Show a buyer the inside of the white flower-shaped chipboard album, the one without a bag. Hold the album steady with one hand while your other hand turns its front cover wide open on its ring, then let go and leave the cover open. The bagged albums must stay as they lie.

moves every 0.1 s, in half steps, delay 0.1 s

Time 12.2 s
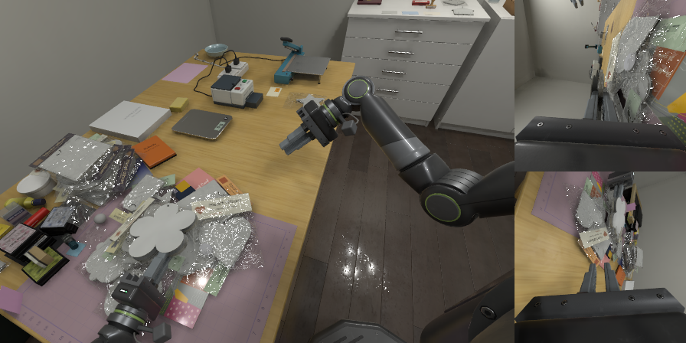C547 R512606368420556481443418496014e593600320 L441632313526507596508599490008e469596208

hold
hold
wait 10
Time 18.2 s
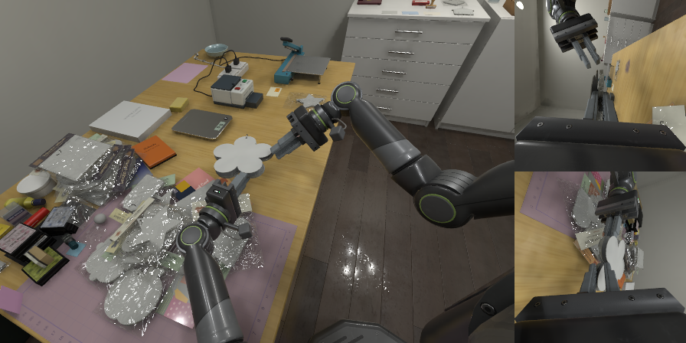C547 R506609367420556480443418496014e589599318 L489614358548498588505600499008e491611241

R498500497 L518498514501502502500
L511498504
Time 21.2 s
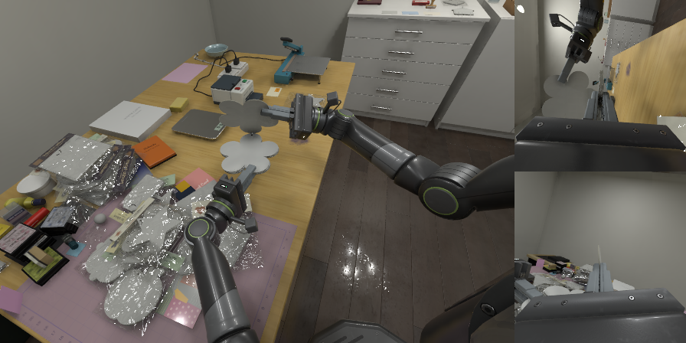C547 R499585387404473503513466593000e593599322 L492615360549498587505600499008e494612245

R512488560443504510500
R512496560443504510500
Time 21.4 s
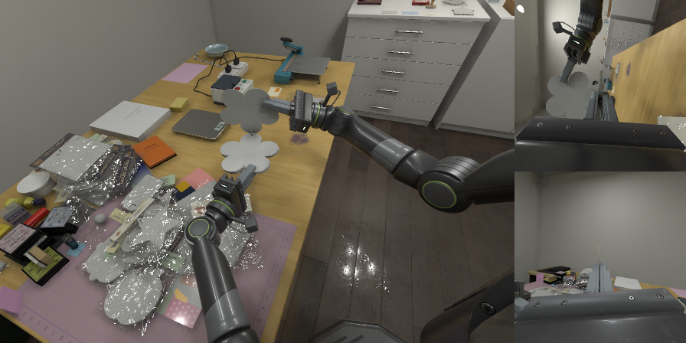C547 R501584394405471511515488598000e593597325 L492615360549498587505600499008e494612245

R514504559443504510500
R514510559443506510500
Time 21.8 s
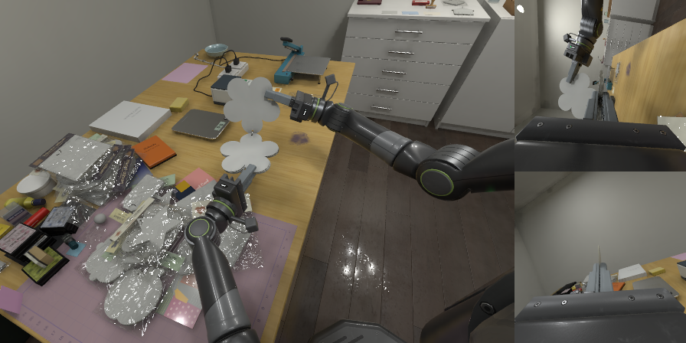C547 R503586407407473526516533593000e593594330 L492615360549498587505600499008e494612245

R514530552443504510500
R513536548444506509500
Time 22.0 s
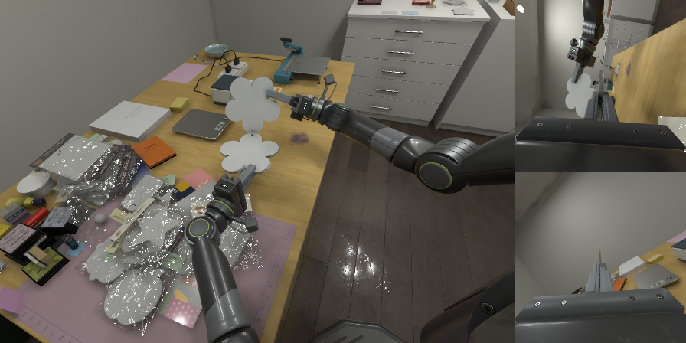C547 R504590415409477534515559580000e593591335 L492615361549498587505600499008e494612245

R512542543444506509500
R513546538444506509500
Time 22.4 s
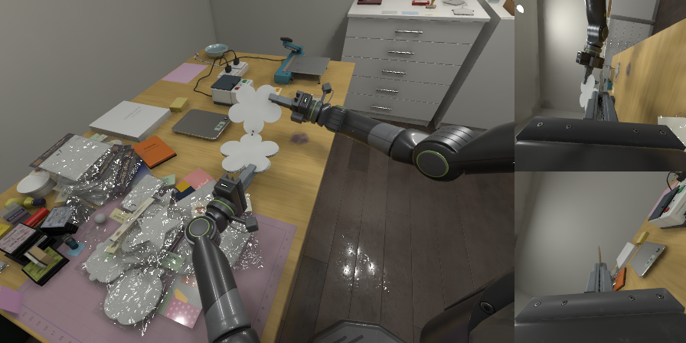C547 R506601424411488544511588546000e592587339 L492615361549498587505600499008e494612245

R510548517453504507500
R508540511459504505500
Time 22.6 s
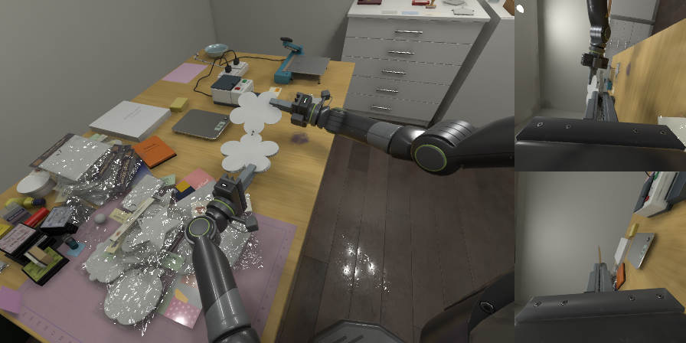C547 R507606425412493546509594532000e592586340 L492615361549498587505600499008e494612245

R508534507466504505500 L501498494
R507524502475504503500
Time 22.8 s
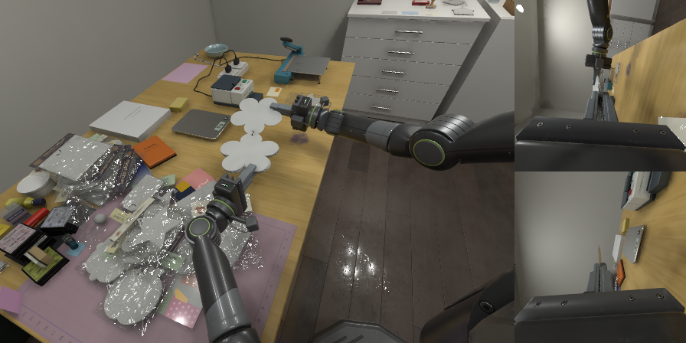C547 R507610427412498547507598517000e591584342 L492615361549498587505600499008e494612245

R508516501483504500500
R507510500490504500500
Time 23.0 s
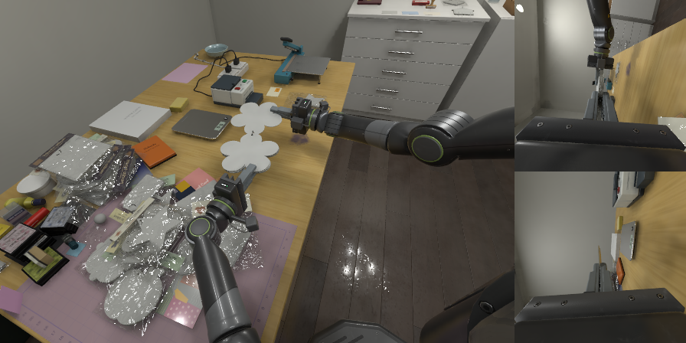C547 R507613427412501548505600508000e590582343 L492615361549498587505600499008e494612245

R507504500494504499500
hold
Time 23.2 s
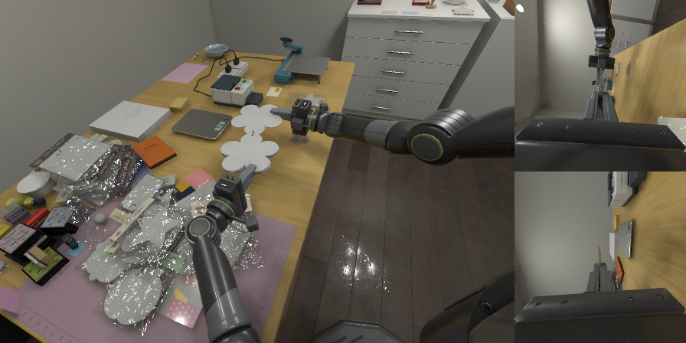C547 R507615427412503548505600503000e590582343 L493615361549498587505600499008e494612245

hold
hold
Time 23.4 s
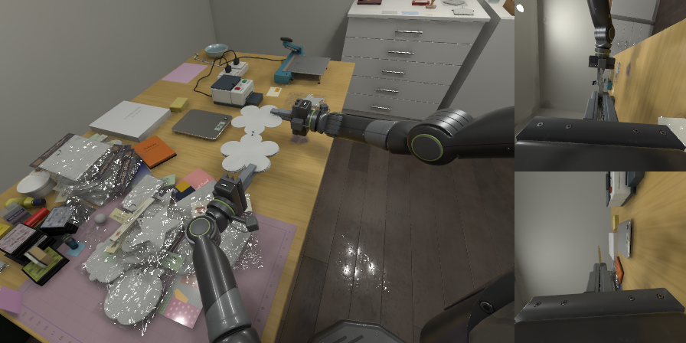C547 R507615427412504548505600502000e590582343 L493615361549498587505600499008e494612245

R506496501502504499528
hold
hold
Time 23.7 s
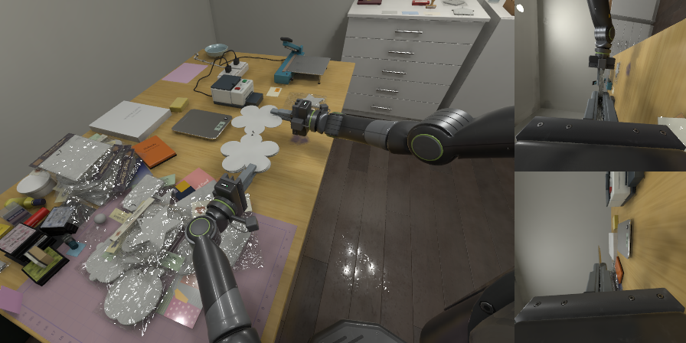C547 R507615427412504548505600502000e590581343 L493615361549498587505600499008e494612245

hold
R502494493503502500500
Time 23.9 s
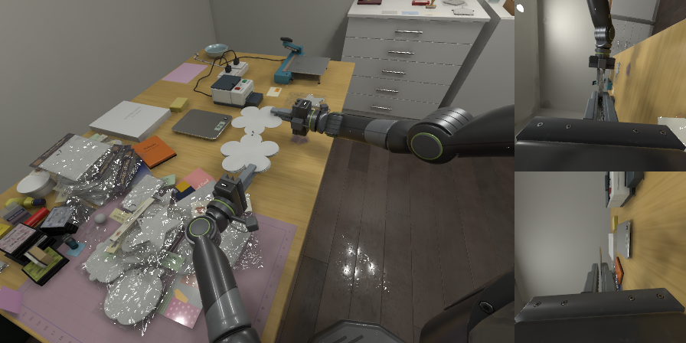C547 R508615428413504549506600502020e589581344 L492615360549498587505600499008e494612245

hold
R510496490502500499500
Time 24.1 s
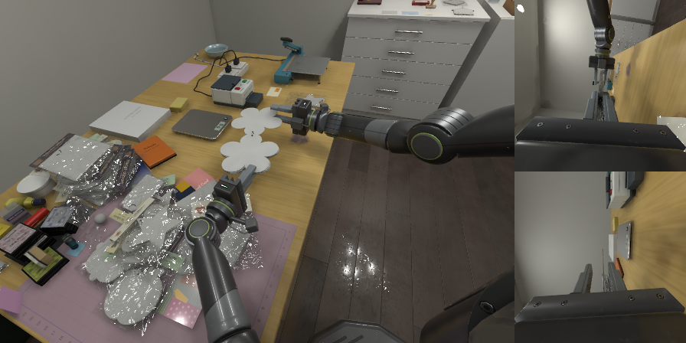C547 R508615428413503549506600503028e589581343 L492615360549498587505600499008e494612244

R521496485503500498500
R538496477509500496500
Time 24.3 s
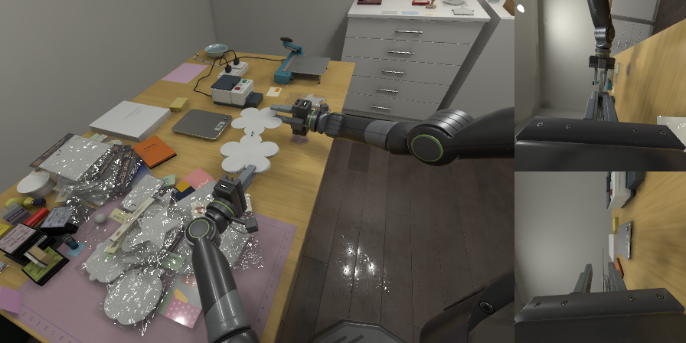C547 R508615427413504549506600503028e592586340 L492615360549498587505600499008e494612245

R552494469517498493500
R555494467518498491500
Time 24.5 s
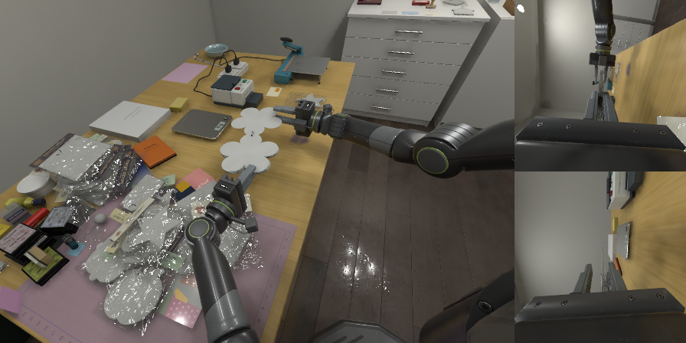C547 R513615424413504549509599508028e597593335 L492615360549498587505600499008e494612245

R547494470517500493500
R532496479511500494500
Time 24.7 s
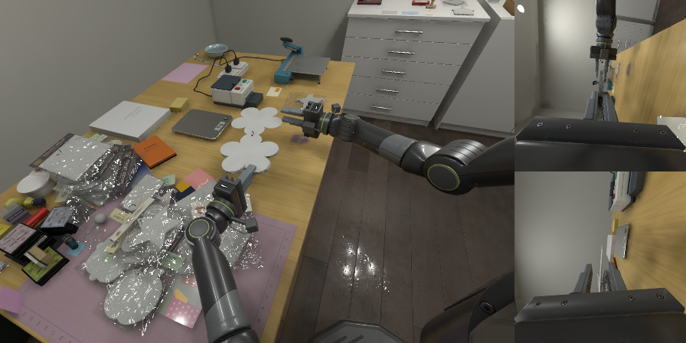C547 R519615421413503549512598515028e602598330 L492615360549498587505600499008e494612245

hold
hold
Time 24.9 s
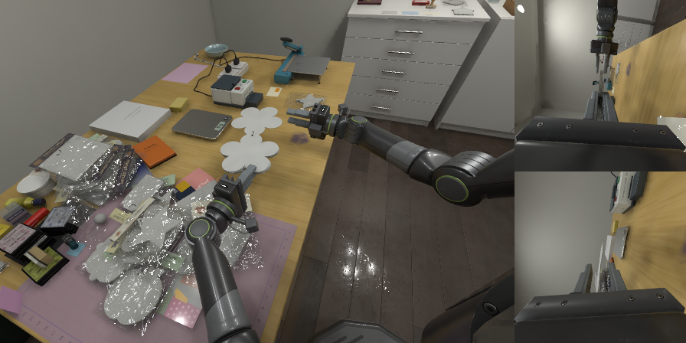C547 R521615419413504549514597518028e603599329 L492615360549498587505600499008e494612245

hold
hold
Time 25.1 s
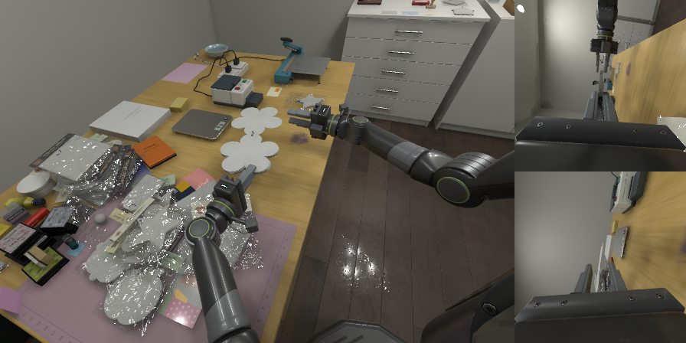C547 R521615420413504549514597518028e603599329 L492615360549498587505600499008e494612245

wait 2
R500496497
hold
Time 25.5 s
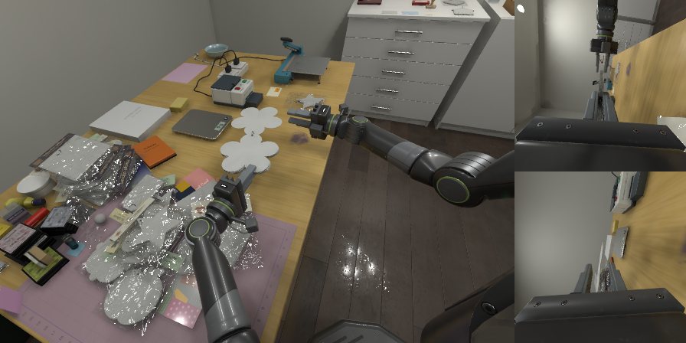C547 R521615420413503549514597518028e603599329 L492615360549498587505600499008e494612245

hold
R502496496
hold
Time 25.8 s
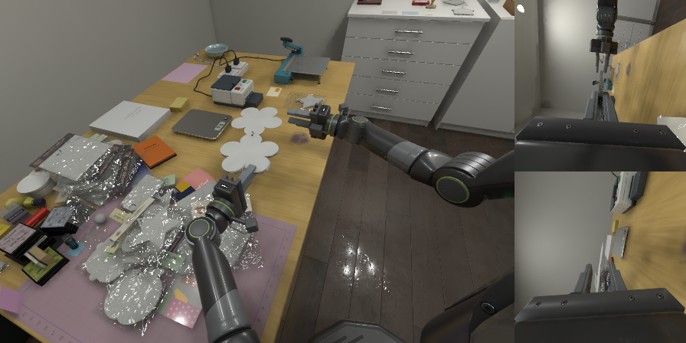C547 R521615420413503549514597518028e603599329 L492615360549498587505600499008e494612245

L500498497
L490496487
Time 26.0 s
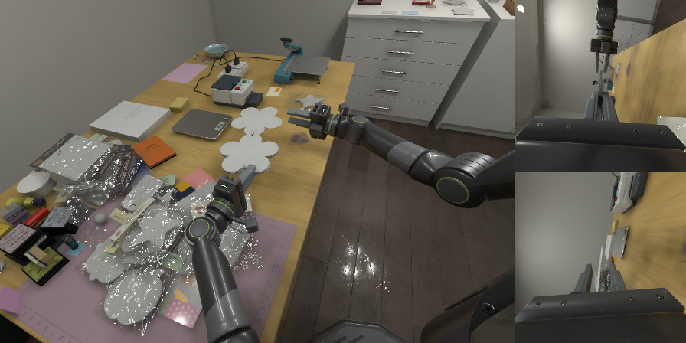C547 R521615419413504549514597518028e603599329 L492615360549498587505600499008e494612245

L477496475500498500500
L459496458497496500500
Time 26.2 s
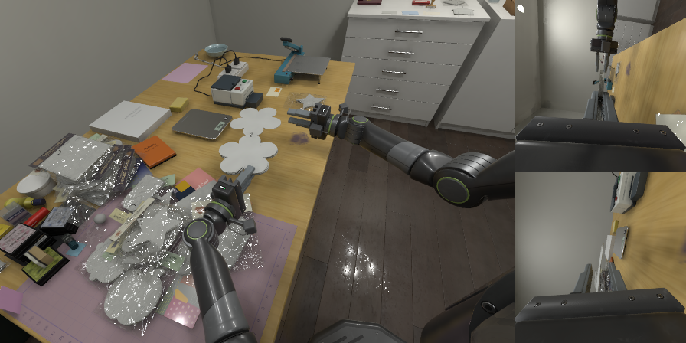C547 R521615419413503549514597518028e603599329 L490615358548498587505600499008e492611242

L447496445497494500500
L434498434497492500500
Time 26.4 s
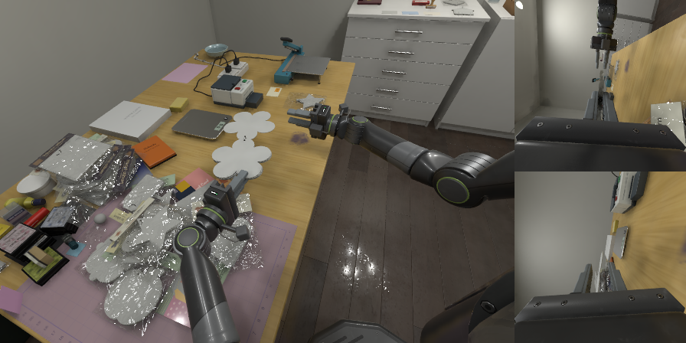C547 R521615419413503549514597518028e603599329 L486614354547500588505600498008e490611239

L426498428497492500500
L424502424497492500500
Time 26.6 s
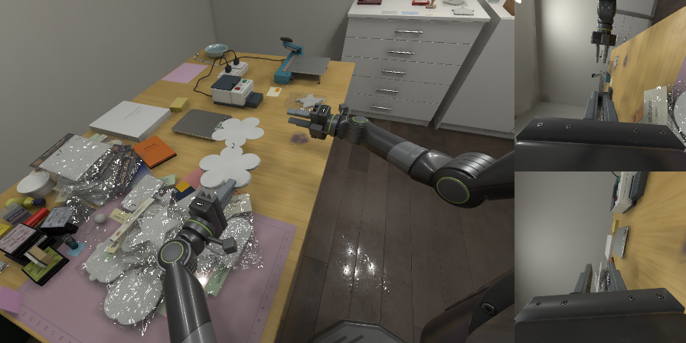C547 R521615419413503549514597518028e603599329 L478614346544501590506600496008e485609232

L424504424497492500500
L424506424497492500500
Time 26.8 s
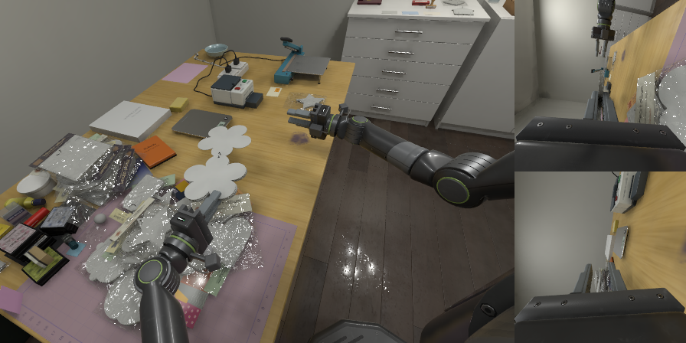C547 R521615419413503549514597518028e603599329 L469615338542502591506600495008e479606224

L424510424498492501500
L425518426497492500500
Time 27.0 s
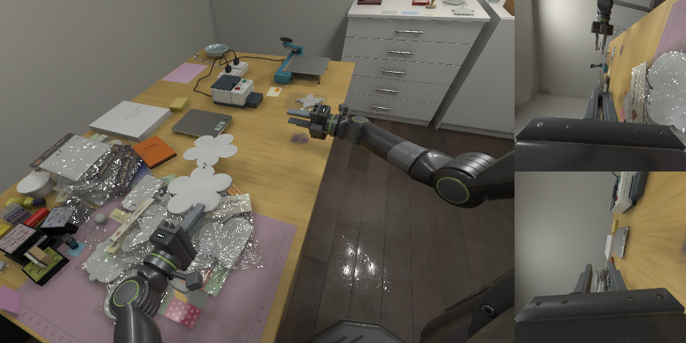C547 R521615419413503549514597518028e603599329 L458617327538504592506600493008e471599213

L429526428497492500500
L439532438497494500500
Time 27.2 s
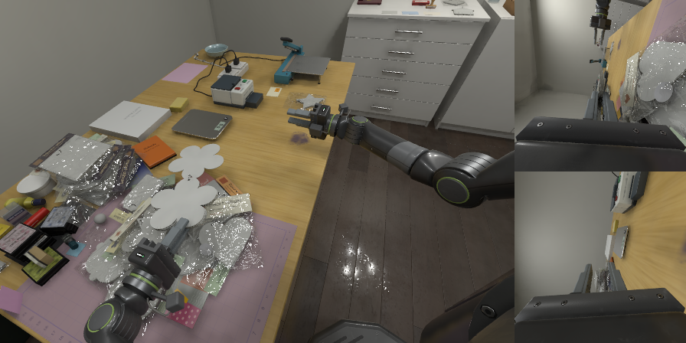C547 R521615419413503549514597518028e603599329 L450620319536505593507599492008e468595208

L450538450497494500500
L468542467498496501500
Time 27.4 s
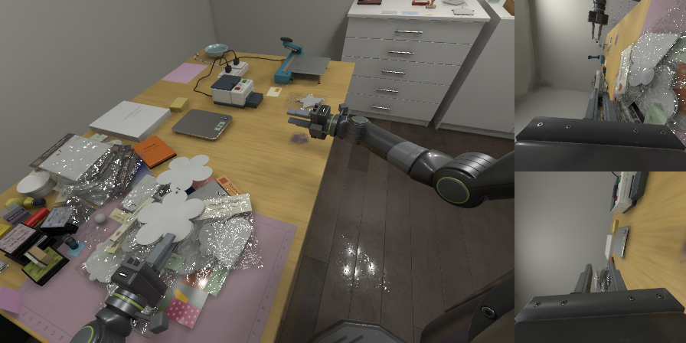C547 R521615419413503549514597518028e603599329 L444624314534506594507599491008e466594207

L483540480
L494528492500498500500
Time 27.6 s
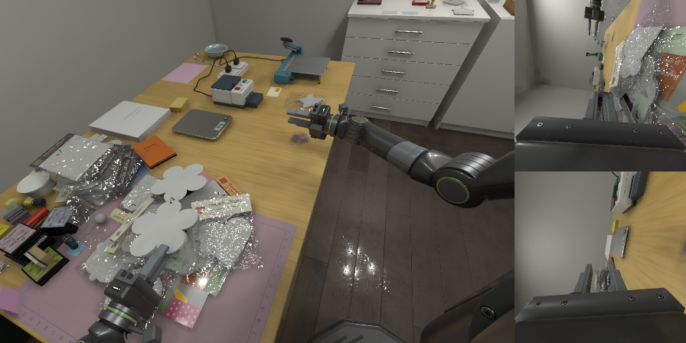C547 R521615419413504549514597518028e603599329 L441629311533507594507599491008e466594208

L500516497498498501521
hold
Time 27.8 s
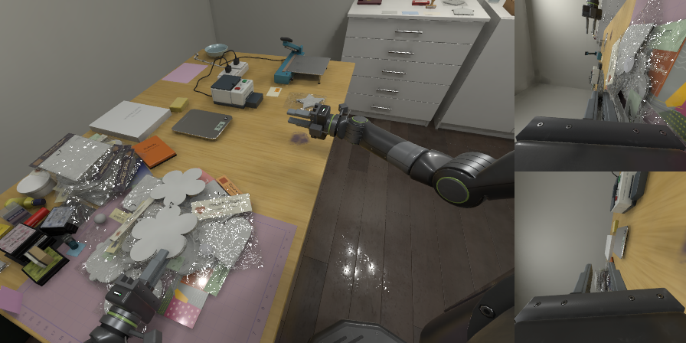C547 R521615419413504549514597518028e603599329 L441631311532507594507599490008e467595209

L502500499500500500500
hold
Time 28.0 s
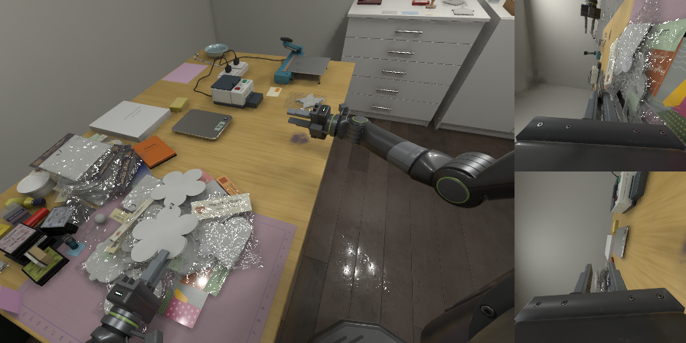C547 R521615419413503549514597518028e603599329 L441631311532508594506599490016e467595209

hold
hold
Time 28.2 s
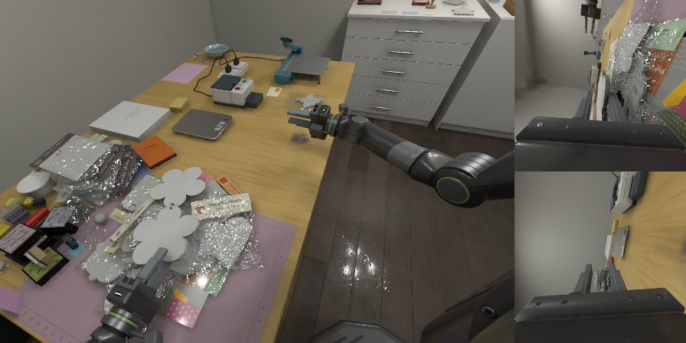C547 R521615419413504549514597518028e603599329 L441631311532507594507599490029e467595209

L504498499500500503500
L504506499494500509500
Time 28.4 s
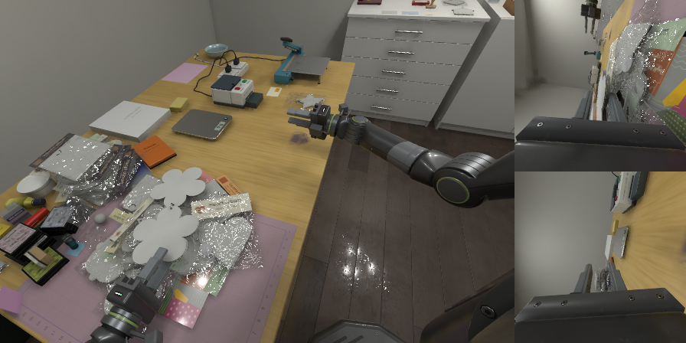C547 R521615419413504549514597518028e603599329 L441631311532508594506599490029e467595209

L506516498490500517500
L509522498485500524500
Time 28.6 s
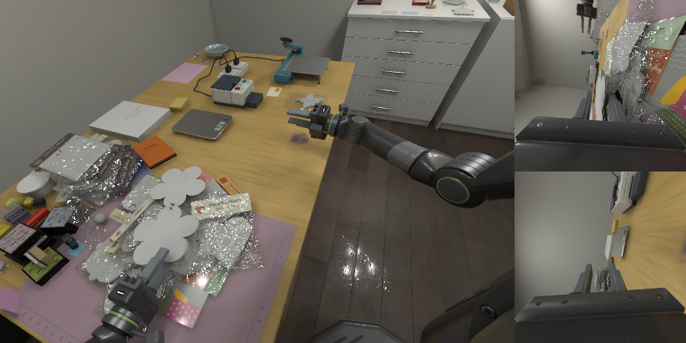C547 R521615419413504549514597518028e603599329 L441633311532513594500599486029e467595208

L510524500483500527500
L509522498486500525500
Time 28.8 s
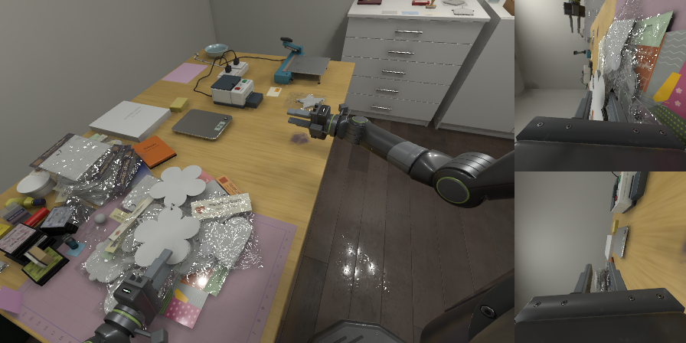C547 R521615419413503549514597518028e603599329 L442635311530520593493598481029e467595208

L506516498489500518500
L504506499493500510500
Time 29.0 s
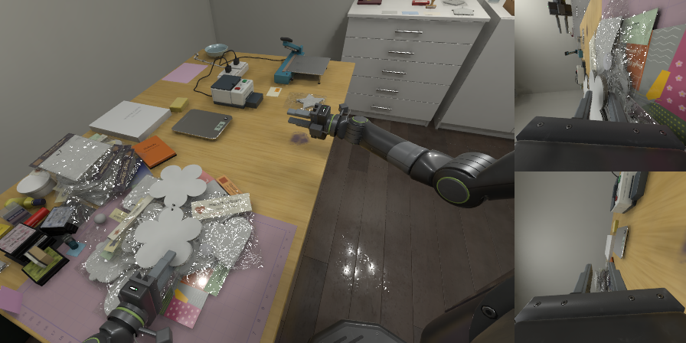C547 R521615419413503549514597518028e603599329 L443638311528527592484596476029e468595206

hold
hold
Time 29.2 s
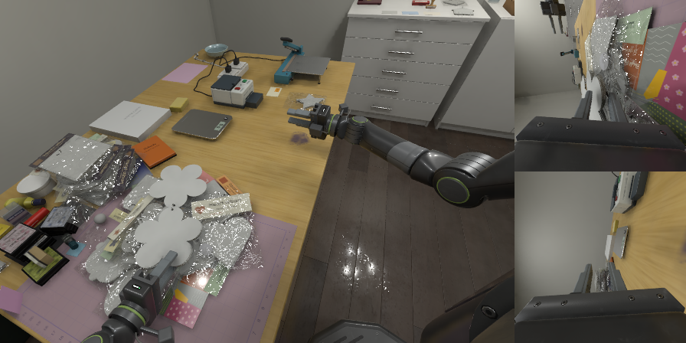C547 R521615419413503549514597518028e603599329 L443638311527530591481595474029e468594206

L500498490
L497496480
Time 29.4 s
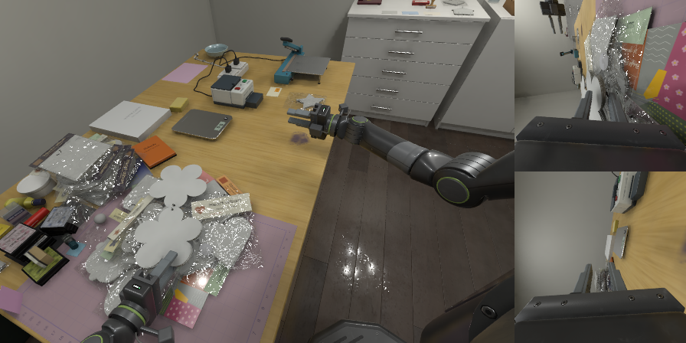C547 R521615419413504549514597518028e603599329 L443638311527530591481595474029e468594206

L493492470
L491484462
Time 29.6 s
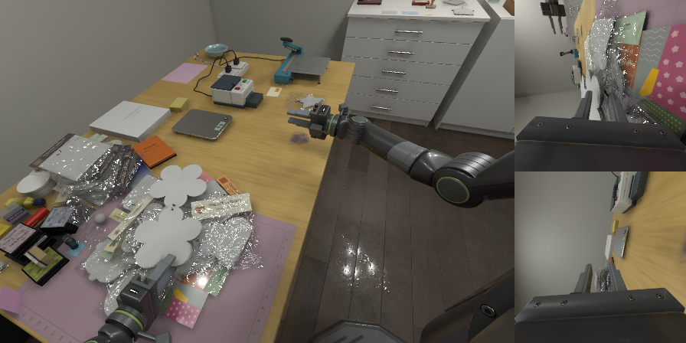C547 R521615419413503549514597518028e603599329 L442638307527530591482595474029e467593203

L489468448
L489454441
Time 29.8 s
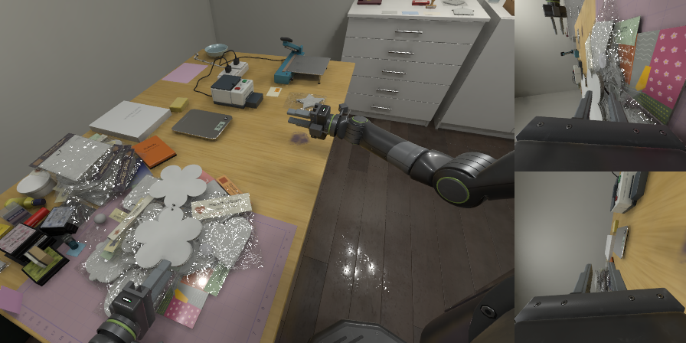C547 R521615419413503549514597518028e603599329 L440635302527530591482595474029e466588198

L492448452
L495446466
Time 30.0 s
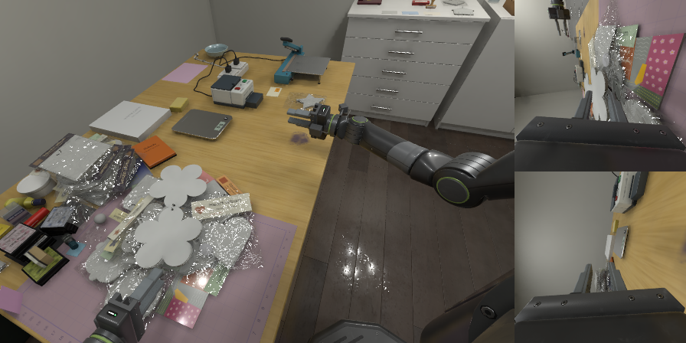C547 R521614419413503549514597518028e603599329 L439629296527530591481595474029e463582192

L499444481
L501446494
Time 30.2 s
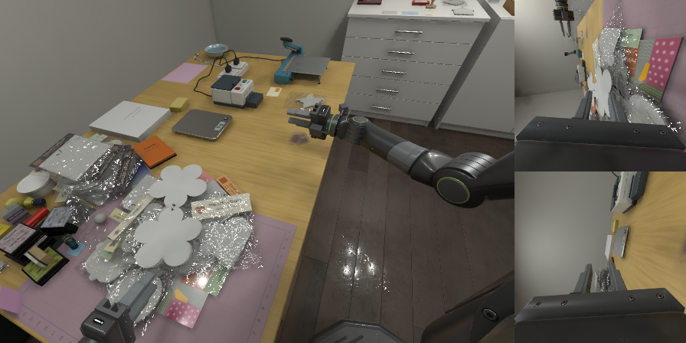C547 R521614419413503549514597518028e603599329 L439623294527530591481595474029e460576188

L503466500
hold
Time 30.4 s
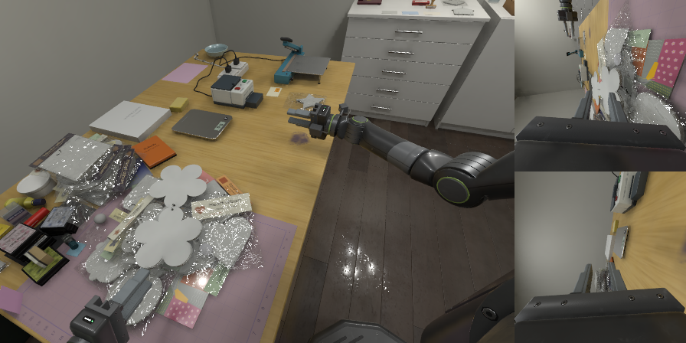C547 R521615419413503549514597518028e603599329 L439619294528530591481595474029e458572187

L503496498
hold
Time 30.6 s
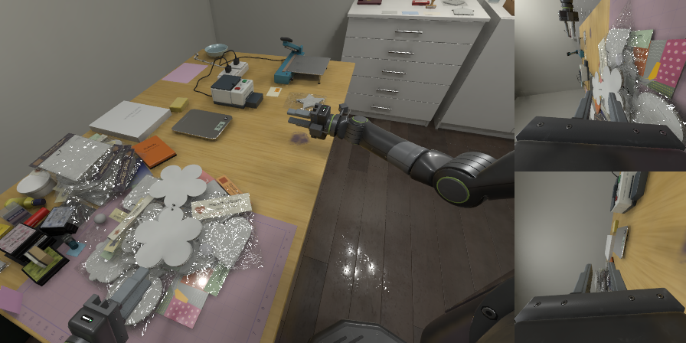C547 R521615419413503549514597518028e603599329 L439619294528530591482595474029e458572187

hold
hold
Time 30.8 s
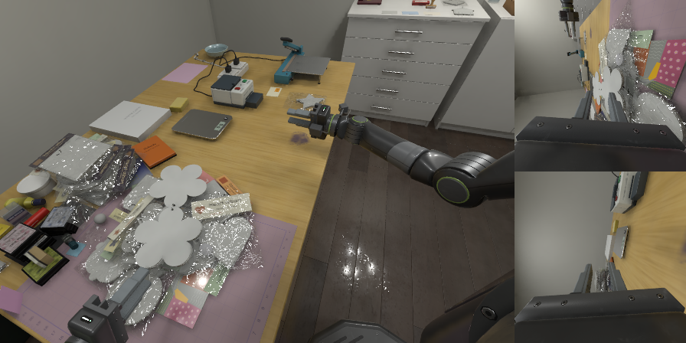C547 R521615419413504549514597518028e603599329 L439619294527530591482595474029e458572187

hold
hold
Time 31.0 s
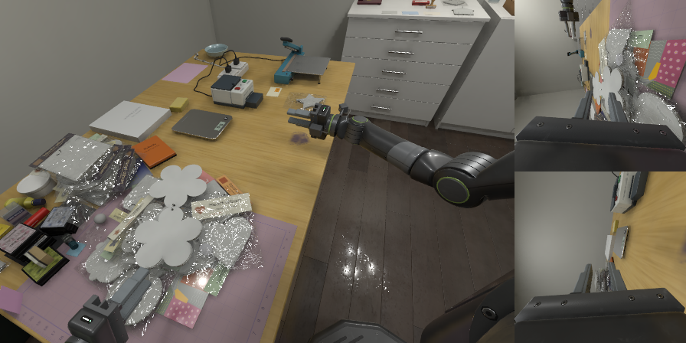C547 R521615419413503549514597518028e603599329 L439619294527530591482595474029e458572187

hold
hold
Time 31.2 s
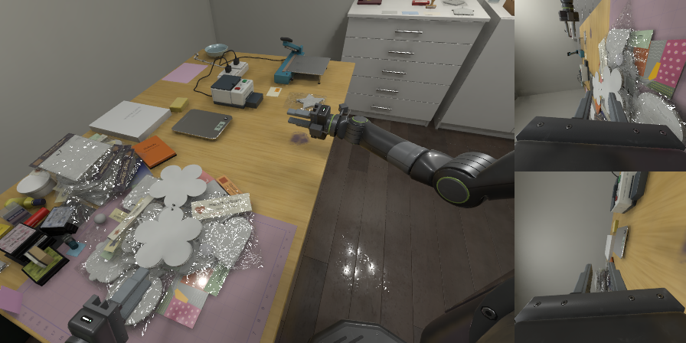C547 R521615419413504549514597518028e603599329 L439619294528530591482595474029e458572187

hold
hold
